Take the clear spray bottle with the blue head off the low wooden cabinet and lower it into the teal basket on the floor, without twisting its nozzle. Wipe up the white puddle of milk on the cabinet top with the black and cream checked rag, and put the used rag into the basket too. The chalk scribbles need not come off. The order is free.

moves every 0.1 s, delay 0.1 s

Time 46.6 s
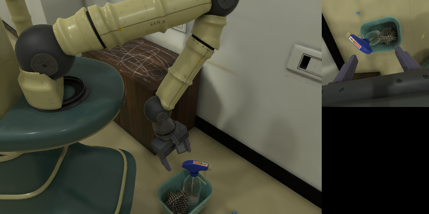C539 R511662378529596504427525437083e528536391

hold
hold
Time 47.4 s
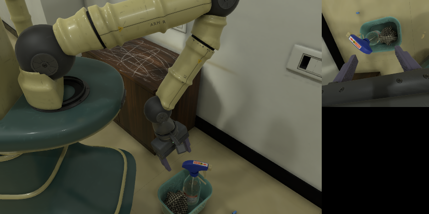C539 R511662378529596504427525437083e528537391

done
